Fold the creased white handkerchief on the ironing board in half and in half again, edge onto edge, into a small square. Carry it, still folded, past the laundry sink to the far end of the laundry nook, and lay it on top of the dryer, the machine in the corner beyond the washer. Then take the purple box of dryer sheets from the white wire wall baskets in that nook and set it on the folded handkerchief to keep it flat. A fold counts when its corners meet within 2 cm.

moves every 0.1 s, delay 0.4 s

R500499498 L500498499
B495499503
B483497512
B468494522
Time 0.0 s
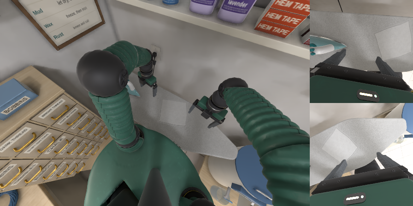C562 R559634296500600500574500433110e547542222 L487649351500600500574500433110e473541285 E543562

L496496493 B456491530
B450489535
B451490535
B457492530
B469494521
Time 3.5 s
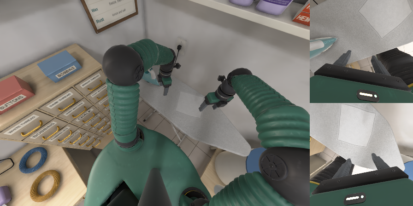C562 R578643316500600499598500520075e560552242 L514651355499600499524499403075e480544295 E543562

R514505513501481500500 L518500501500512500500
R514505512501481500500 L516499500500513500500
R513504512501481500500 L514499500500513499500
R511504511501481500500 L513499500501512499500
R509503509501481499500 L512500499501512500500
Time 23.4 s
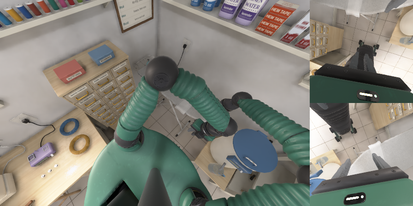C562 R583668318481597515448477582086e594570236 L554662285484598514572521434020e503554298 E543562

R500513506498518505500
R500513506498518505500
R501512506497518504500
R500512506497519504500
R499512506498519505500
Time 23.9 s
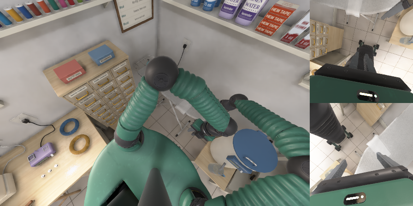C562 R584675321478596516480479596110e595574240 L554662285484598514572521434020e503553298 E543562

R500512506498518505500
R501512506497518505500
R501512506497518505500
R501513506498518504500
R500513506498518504500
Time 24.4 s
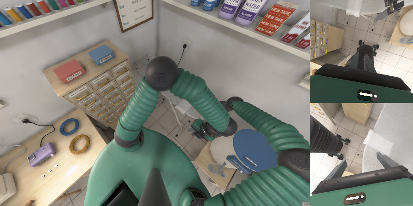C562 R584683324475595519516484597110e595578244 L554662285484598514572521434020e503553298 E543562

R500512505497519505500
R500512506497518505500
R500511505498515504500
R501508504499512503500
R500505502499509502500
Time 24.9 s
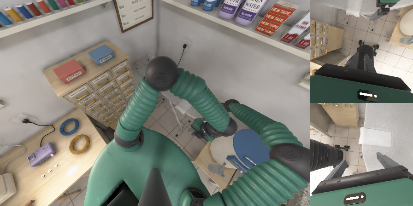C562 R585690328474594523548492588110e595582247 L554662285484598514572521434020e503553298 E543562

R499503501499507501500
hold
R499499500
hold
hold
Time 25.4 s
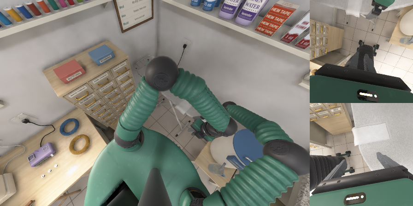C562 R585696330473593526569500573110e595586250 L554662285484598514572521434020e503553298 E543562

hold
L499501498499501500500
L500505495497503499500
L502512492494505499500e505504503
L504519488491508498500e507506503
L506525484488511496500e509508505
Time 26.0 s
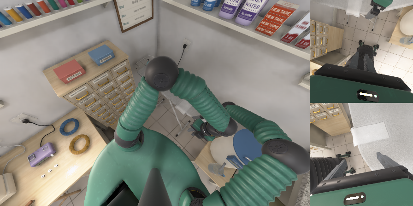C562 R585696331474593526571500570110e594586251 L554662285484598514572521434020e503553298 E543562

L508529480486513494500e510509507
L509532479484515492500e511511507
L511535479484516489500e512513507
L512537481485516486500e514514508
L514537485488516483500e515516508
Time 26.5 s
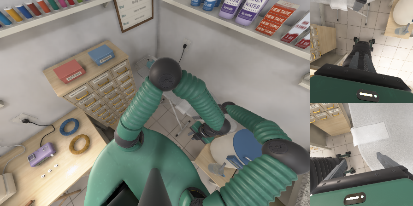C562 R585696331474593526571500570110e594586251 L556670280488599503564510424020e505556300 E543562

L514537492491515480500e516518507
L514537501496514478500e516519507
L512536512502514477500
L509535523509514476500e517521504
L504532536515513477500e517521501
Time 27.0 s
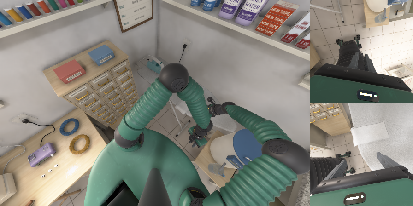C562 R585696331474593526571500570110e594586251 L564692270508597477536475410020e513563303 E543562

L498529549523512480500e516521500
L492523556528512483500e516522500
L485517563533512486500e516522498
L479509566536513490500e515521496
L475501565538513494500e514520495
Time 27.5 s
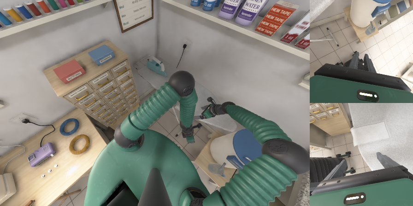C562 R585697331474593526571500570110e594586251 L569711281539590482501480402020e521574306 E543562

L474493562539512498500e513519495
L473487557538511501500e512518495
L474483550535510503500e510517495
L477482541531509504500e509515496
L481481534526508504500e507513497
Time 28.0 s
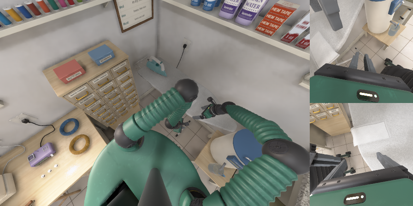C562 R585696331474593526571500570110e594585250 L559717313555580523478540411020e528584306 E543562

L485483525521506504500e506510497
L490487516515504503500e504508497
L494492509509502501500
hold
hold
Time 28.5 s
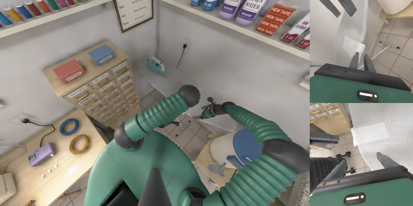C562 R585696331474593526571500570110e594586250 L548710334557565550462575446020e533591305 E543562

hold
hold
hold
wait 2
L502503501502500498540
L505509503504500496540
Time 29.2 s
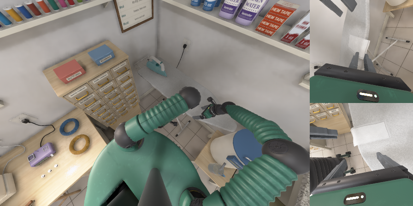C562 R585696331474593526571500570110e594585250 L546707338558559557458581459020e534594304 E543562

L507514505507499494540
L508518506508499492540
L510518509509500491526
L512516511509500491500
L514512513506500494500
L515507515504500496500
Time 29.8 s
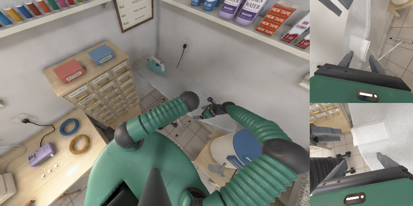C562 R586696331474593526571500570110e594585250 L548711340561551561464586464066e536602305 E543562

L515503514
L512501511501500498500
L508500508501500499500
L505500506
L503499503
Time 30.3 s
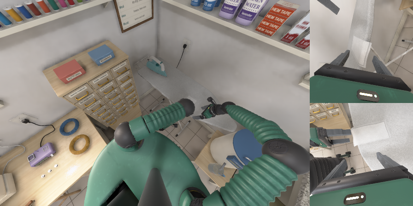C562 R585696331474593526571500570110e594585250 L556719347566536566474593475085e537620305 E543562

hold
hold
hold
L499499499500500499460
L499499500500500499460
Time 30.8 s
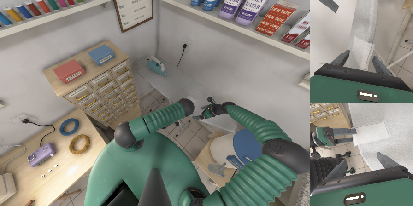C562 R585696331474593526571500570110e594585250 L559719351566535566475594476085e537621306 E543562

L499499500500500500460
L499498500500500500460
L499498499500500500468
hold
hold
hold
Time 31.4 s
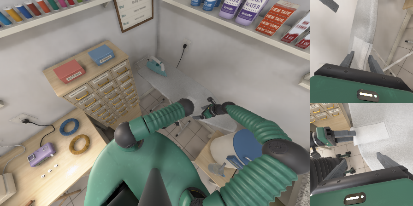C562 R585696331474593526571500570110e594585250 L559720351566535566475594476045e537621306 E543562

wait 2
L499498499500500500496
hold
L499499499501500500496
L500499500
L500499500500500500497
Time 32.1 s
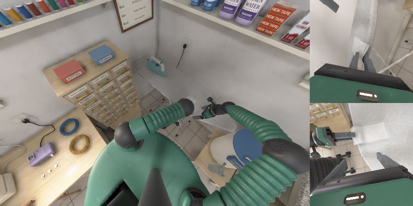C562 R585696331474593526571500570110e594585250 L559719351566535566475594476020e537621306 E543562

hold
L499498499500500500497
L499498499
L499498499500500500497
hold
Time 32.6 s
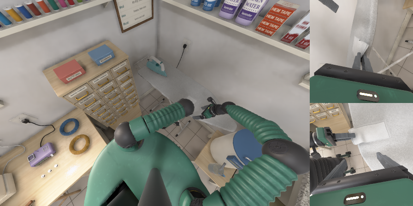C562 R585696331474593526571500570110e594585250 L559720351566534566475594476008e537621306 E543562

hold
L499499500500500500505
hold
hold
hold
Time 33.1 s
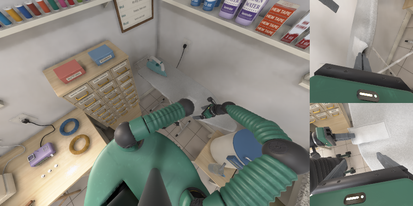C562 R585696331474593526571500570110e594585250 L559719351566535566475594476002e537621306 E543562

hold
hold
L500498499500500499490
hold
L499499499500500500500
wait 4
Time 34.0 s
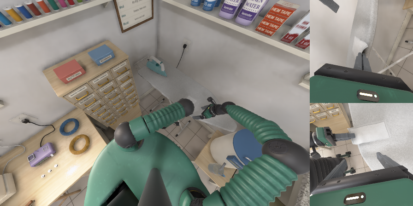C562 R585696331474593526571500570110e594585250 L559720351566534566475594476002e537621306 E543562

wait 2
L495498496
L490498491499500501500
L485498486498500503500e499496502
L482498483497500503500e500495501
L481499482497500503500e501497499
L480500481497500503500
L480499481497500503500
L480499481496500503500
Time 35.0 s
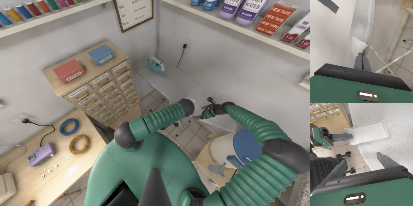C562 R585697331474593526571500570110e594586250 L556720348566537566473593474002e537621306 E543562

L481498481497501503500
L481499482497501503500
L484499485497500503500
L489498490
L496495496496500504500
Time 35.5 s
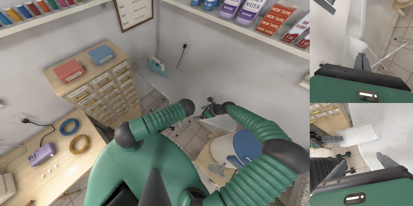C562 R585696331474593526571500570110e594585250 L546719338563545563468589468002e538620305 E543562

L501491501493500507500
L504486504490500511500
L505482505488500513500
L506479506486500514500
L507479507486500515500e469424498
